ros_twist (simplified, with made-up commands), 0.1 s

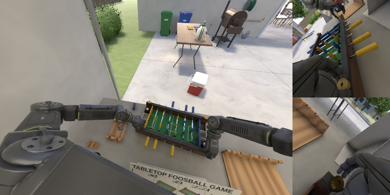R 399 -260 100, -1 1 -100, -99 -17 1, 38, tips 12 14 105, 20 64 106, 5 64 105, -8 34 55, -18 33 50. L 385 189 101, 0 0 -100, -41 91 0, 17, tips 13 -25 104, 21 -54 105, 5 -56 105, -8 -36 47, -18 -35 43. Base. Camera 127 29 749, 62 24 -75, 36 -93 0

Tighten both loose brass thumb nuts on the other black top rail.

right_twist: {linear: {x: 0.002, y: -0.004, z: 0.000}, angular: {x: -0.01, y: 0.00, z: -0.14}}
right_gripper: {position: 0.027}
right_thumb: {thumb_x: 0.000, thumb_y: 0.000, thumb_z: 0.000}
right_index: {index_x: 0.000, index_y: 0.000, index_z: 0.000}
right_middle: {middle_x: 0.000, middle_y: 0.000, middle_z: 0.000}
right_ring: {ring_x: 0.000, ring_y: 0.000, ring_z: 0.000}
right_little: {little_x: 0.000, little_y: 0.000, little_z: 0.000}
left_twist: {linear: {x: 0.000, y: 0.000, z: 0.000}, angular: {x: 0.00, y: 0.00, z: 0.00}}
left_gripper: {position: 0.003}
left_thumb: {thumb_x: 0.000, thumb_y: 0.000, thumb_z: 0.000}
left_index: {index_x: 0.000, index_y: 0.000, index_z: 0.000}
left_middle: {middle_x: -0.005, middle_y: -0.002, middle_z: 0.011}
left_ring: {ring_x: 0.000, ring_y: 0.000, ring_z: 0.000}
left_little: {little_x: 0.000, little_y: 0.000, little_z: 0.000}
cmd_vel: {linear: {x: 0.000, y: 0.000}, angular: {z: 0.00}}
